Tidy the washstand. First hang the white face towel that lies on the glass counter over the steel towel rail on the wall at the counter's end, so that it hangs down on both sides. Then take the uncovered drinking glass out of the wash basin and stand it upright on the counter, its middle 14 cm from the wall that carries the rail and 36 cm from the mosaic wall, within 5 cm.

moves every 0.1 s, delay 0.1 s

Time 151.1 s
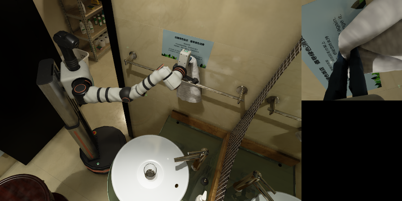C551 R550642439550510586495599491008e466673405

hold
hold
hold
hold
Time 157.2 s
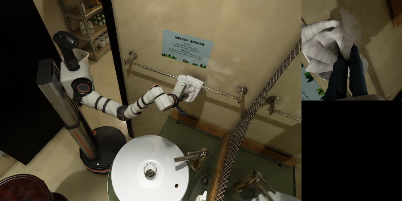C551 R542681405553557562463582456008e461692388

hold
hold
hold
hold
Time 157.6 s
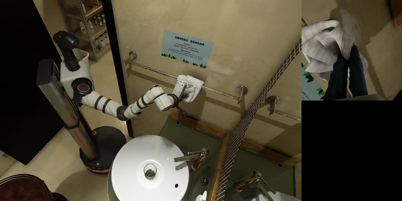C551 R542681405553557562463582456008e461692388

hold
hold
hold
hold
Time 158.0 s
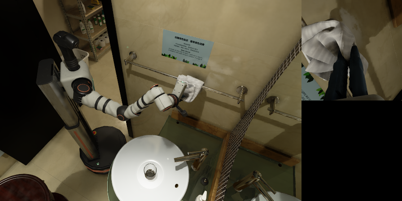C551 R542681405553557562463582456008e461692388

hold
hold
hold
hold
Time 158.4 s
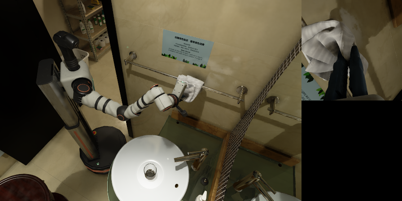C551 R542681405553557562463582456008e461692388

hold
hold
hold
hold
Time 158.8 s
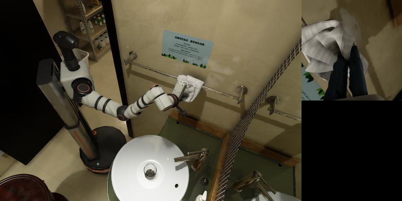C551 R542681405553557562463582456008e461692388

hold
hold
hold
hold
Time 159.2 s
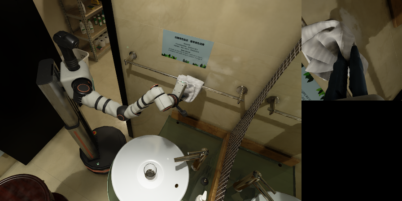C551 R542681405553557562463582456008e461692388

hold
hold
hold
hold
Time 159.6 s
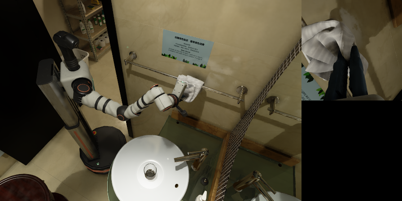C551 R542681405553557562463582456008e461692388

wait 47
R498499501499500500515
hold
hold
R498500501500500501500
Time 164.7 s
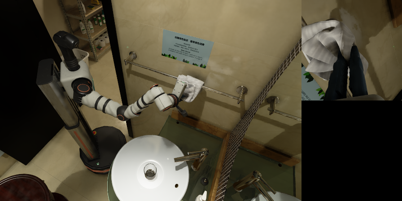C551 R542681405554557562463582456019e461692388

hold
hold
R497499499500500500512
R494501496
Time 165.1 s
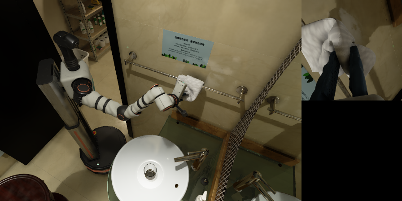C551 R542681405553558562463582456028e461692387

R491501492500500499504
R488497489
R486492487
R484487485
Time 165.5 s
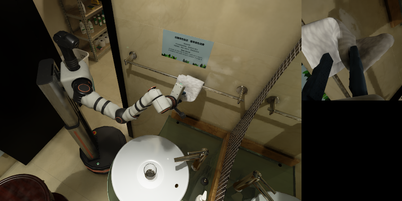C551 R538681401554557562463582456040e457693381

R483484483
R483484482
R485487484
R489491489
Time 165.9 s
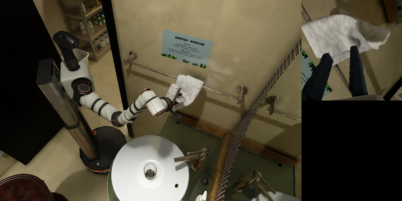C551 R532674393554557562463582456040e454690375

R493495494
R497497498
hold
hold
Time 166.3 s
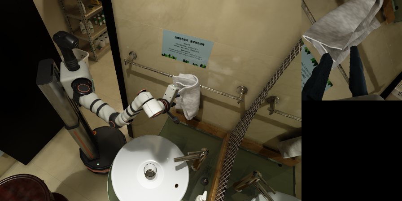C551 R530672390553557562463582456040e454689374

hold
hold
hold
hold
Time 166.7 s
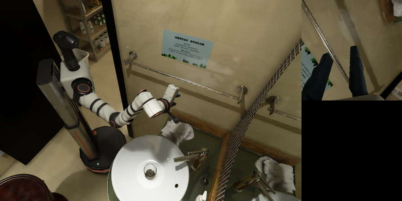C551 R530673391553557562463582456040e454689374

R499500501
hold
R499499501
hold
R499500501499500500500
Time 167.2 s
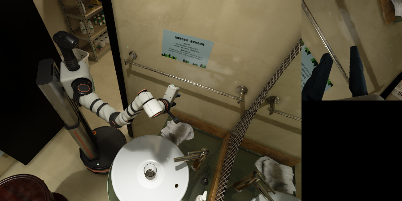C551 R530673391553557562463582456040e454688374

R498507502496500500500
R498516504492501499500
R498525506488501498500
R498531508485501498500
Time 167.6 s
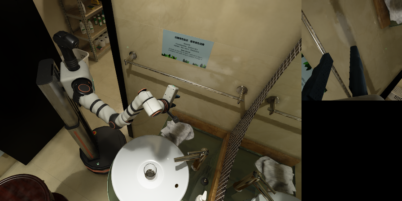C551 R530679392555563555464577447040e452693373

R496532508484501498500
R495532507484501498500
R495533505484502498500
R495534505483502498500
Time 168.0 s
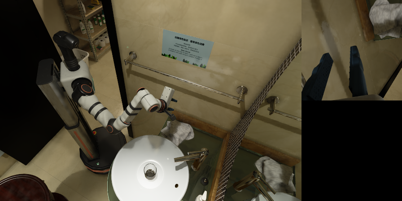C551 R529694395558573536465563431040e447702371

R496535506483501499500
R498535508484501499510
R501537508484501498500
R503540508483501498524
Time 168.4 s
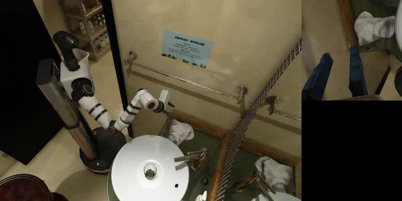C551 R528710397561578516465545418050e446714378

R505541510483502498500
R508540514483502498514
R510540515483502498500
R511541515483502498513
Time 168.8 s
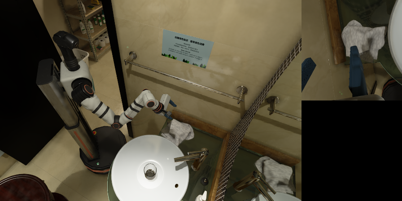C551 R532728402563577495463524410078e445728400

R510540513483501498500
R508538512483501498506
R506531510486501498500
R505521508491500498500
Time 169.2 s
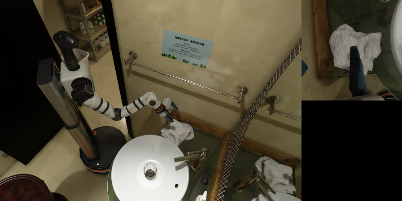C551 R536745407564573476462503408096e440734416

R502511505495499498500
R500503502
hold
R499499500500500500500
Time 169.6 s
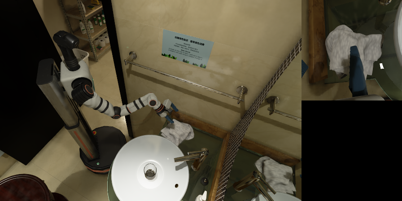C551 R537748408565571473462499407096e439734418

hold
R499503501e501503500
R499509501e500509500
R499516501e500516499
R499522501e499520499
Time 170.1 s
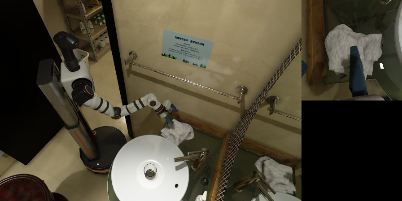C551 R537751408565571473462499407096e439738418

R499524501e499521499
R499521500e500520499
R499519500e500520499
R499518501e501520499
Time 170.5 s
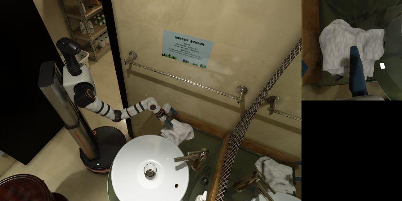C551 R537761408565571473462499407096e438747418

R499518501e501520500
R499519501e500520500
R499518500e500520499
R499512500e502519500
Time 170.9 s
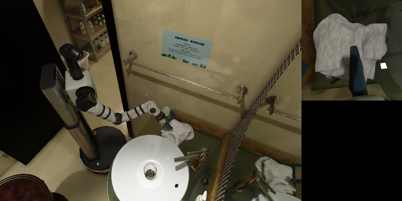C551 R537770408565571473462499407096e439756418

R499504501
hold
hold
hold
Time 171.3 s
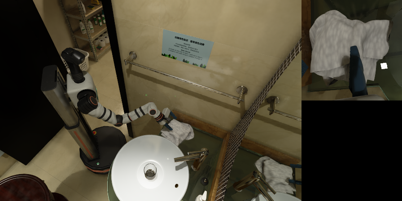C551 R537772408565571473462499407096e439759418

hold
R502501494502504502494
R505502487503508505483
R509502481504511507500
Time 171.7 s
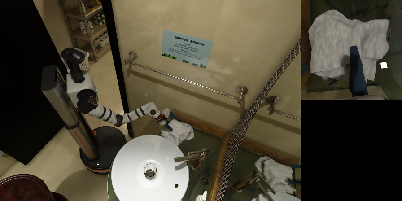C551 R538773406562573471458500409094e442756417

R510503477505513508485
R511502477505513507500
R510502480505512506500
R507506486504508505500
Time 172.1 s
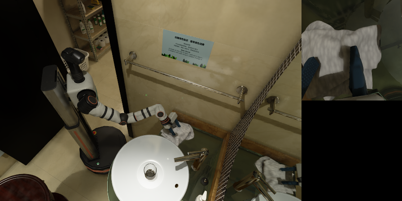C551 R543775396547581466442500419070e453746415

R504510490502504503500
R501513495
R500514498500500499503
R500515499
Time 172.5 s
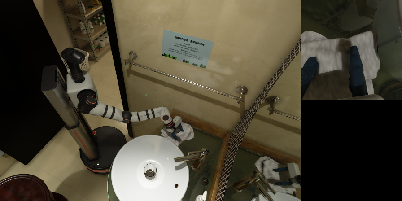C551 R545780392542584466437500422070e455743414

R500516500
R500514500500500500495
R500512499
R500507499
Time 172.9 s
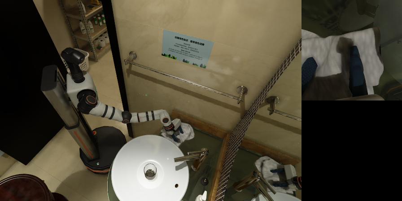C551 R545786392542584466437500423070e455742415

hold
hold
hold
hold
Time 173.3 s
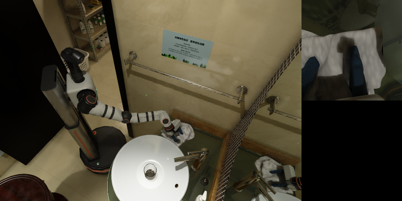C551 R546787391543584467437502422068e455743414

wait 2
R499502500499500501488
R499502501499501501477
R499502501
R500501501499500501487
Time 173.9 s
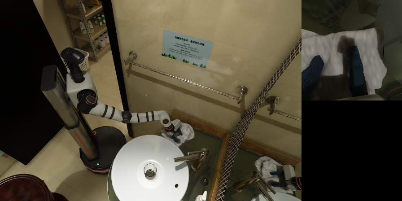C551 R546787392543584467437502423045e455742415

R500501501
R499501501499500501488
R499501502
R500501503499500501488
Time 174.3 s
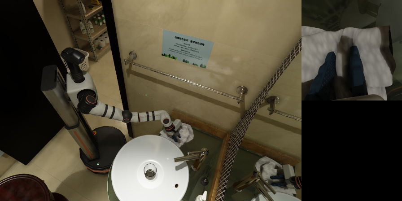C551 R546788392542584466437501423023e456741415

R500501503
R500501503500500500484
R500501503
R500501503
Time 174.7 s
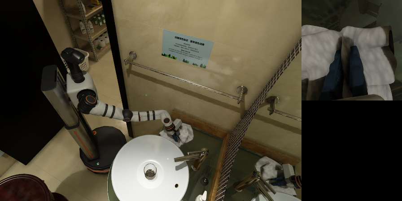C551 R547788393542584466437501423013e457740416

hold
hold
R499500502
hold
hold
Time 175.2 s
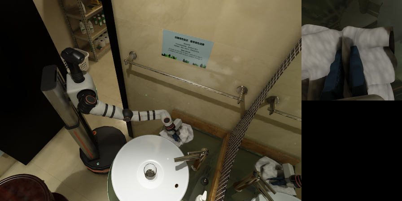C551 R547788394542584466437500423013e457739417

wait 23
R499499501
R499494501e501492500
R499486501e501484500
R499478501e500480500
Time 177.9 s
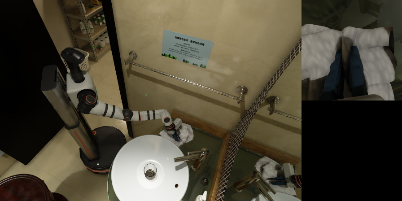C551 R547786394542584466437500423013e457736417

R498472500e500480499
R498473500e500479499
R499478500e501478500
R499481501e501479500
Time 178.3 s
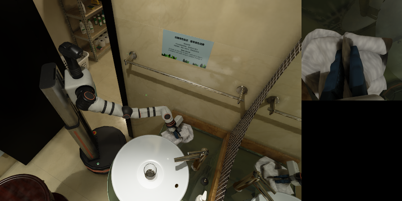C551 R547775394542584466437500423012e457727417

R499479501e500480500
R498480501e500480500
R498480500e500479500
R499483500e501478500
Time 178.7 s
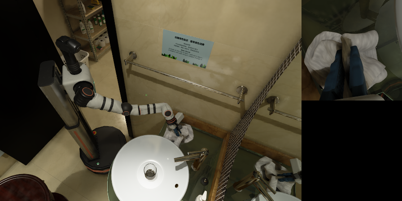C551 R547767394542584466437500423012e457718417

R499490501e501484501
hold
hold
hold
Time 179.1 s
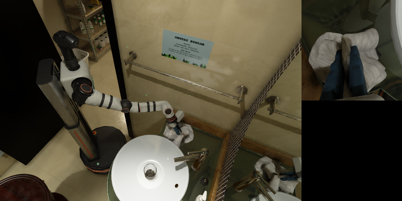C551 R547764394542584466437500423012e457715417

hold
hold
hold
hold
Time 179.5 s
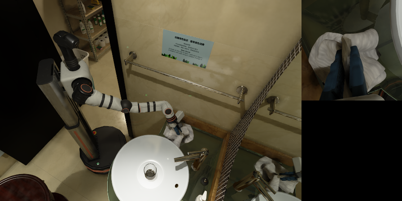C551 R547764394542584466437500423012e457715417

hold
hold
hold
hold
hold
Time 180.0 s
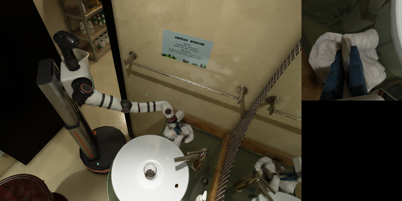C551 R547764394542584466437500423012e457715417

R497488501503500498500
R495475503507500495500
R492464506510500493500
R491457508512500491500
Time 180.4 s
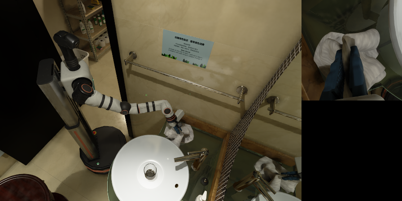C551 R546757395547584472437509423012e453721413

R492454508513499491500
R492453508514499491500
R492453508514500491500
R492452508514500491500
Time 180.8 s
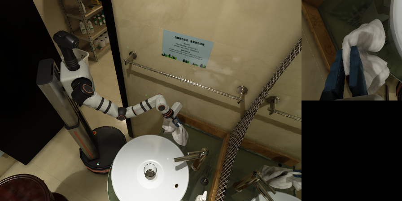C551 R543737398559580488441532426012e450723405

R493451507514500490500
R493452505514499490500
R492453505514499491500
R492456506513499491500
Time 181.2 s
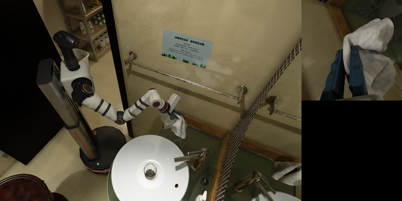C551 R540716400569572503447554435012e450720395

R494464506510499493500
R497474504507500495500
R499485503504500497500
hold
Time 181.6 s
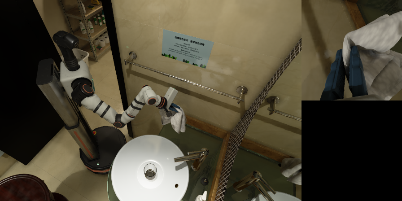C551 R538703401575565512452566442012e451717391

hold
hold
hold
hold
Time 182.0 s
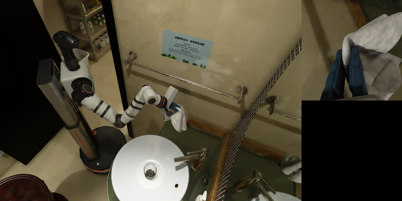C551 R539702402576564513453567442012e451717391

hold
hold
hold
hold
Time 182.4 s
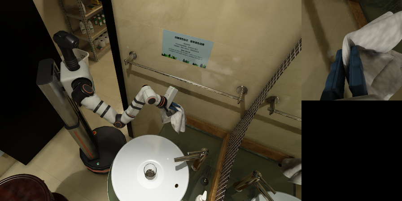C551 R539703402575564513453567442012e451717391

hold
hold
hold
hold
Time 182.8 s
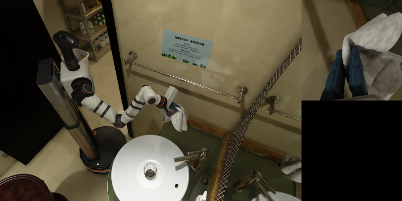C551 R539702402575564513453567442012e451717391

hold
hold
hold
hold
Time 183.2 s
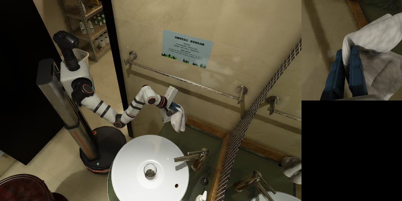C551 R539703402575564513453567442012e451717391

hold
hold
hold
hold
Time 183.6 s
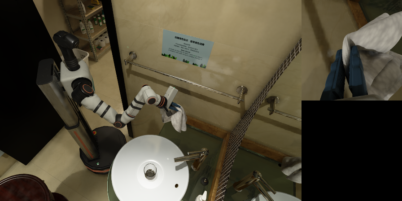C551 R539703402575564513453567442012e451717391

hold
hold
hold
hold
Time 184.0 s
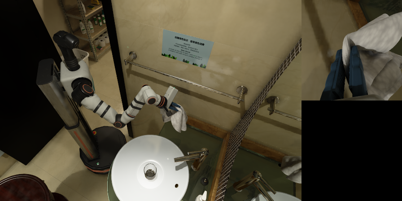C551 R539702402575564513453567442012e451717391

hold
hold
hold
hold
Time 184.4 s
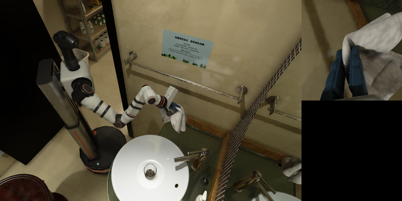C551 R539703402575564513453567442012e451717391

hold
hold
hold
hold
